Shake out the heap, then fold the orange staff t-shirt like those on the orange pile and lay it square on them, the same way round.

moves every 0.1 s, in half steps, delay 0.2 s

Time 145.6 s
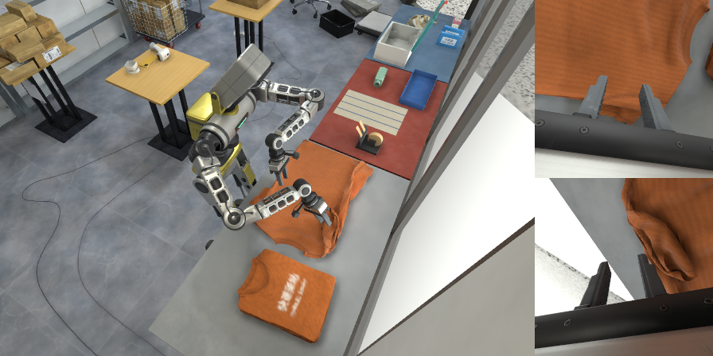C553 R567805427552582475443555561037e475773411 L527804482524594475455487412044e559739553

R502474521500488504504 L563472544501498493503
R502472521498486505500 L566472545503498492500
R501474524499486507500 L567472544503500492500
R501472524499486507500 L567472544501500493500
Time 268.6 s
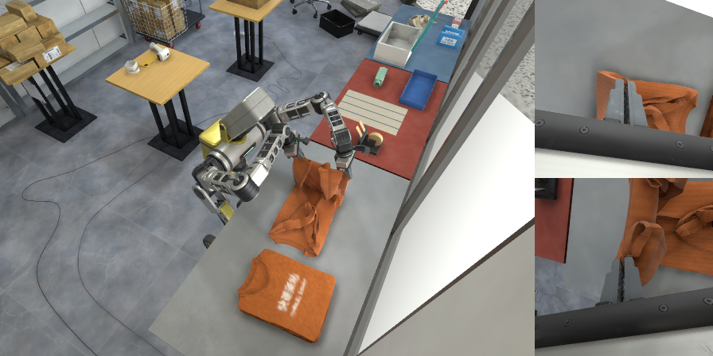C553 R544782498548587516490523403004e483744427 L594783470530594484454500411003e568747549

R505500520500494500500 L511500530500494500500 B500500484
R505500518500494500500 L511500530500494500500 B500500485
R504500516500494500500 L510500529500494500500 B500500486
R503500519500494500500 L509500527500494500500 B500500487
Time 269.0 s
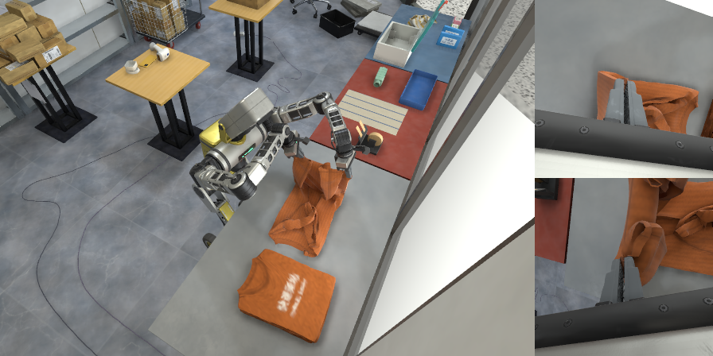C553 R544781498548586515490523403004e481744429 L594783470531594484454500411003e570748549

R505500518500494500500 L511500526500494500500 B500500488
R504500516500496500500 L510500524500494500500 B500500489
R503500514501496502500 L509500522500494500500 B500500490
R502500513501496502500 L508500521 B500500491
